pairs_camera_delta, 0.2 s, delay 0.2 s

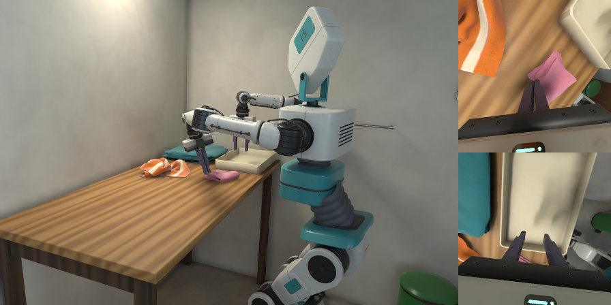R 60 -23 1775, -4 97 23, 93 12 -35, 49. L -103 84 1590, 26 92 29, 89 -34 31, 6. Base. Camera 1290, 4 -97 -23

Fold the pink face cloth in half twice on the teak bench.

R: position x=+0 y=+0 z=+0 | L: position x=-3 y=+1 z=-5 rotation rx=-1.9 ry=+10.6 rz=+5.7 grip=+1
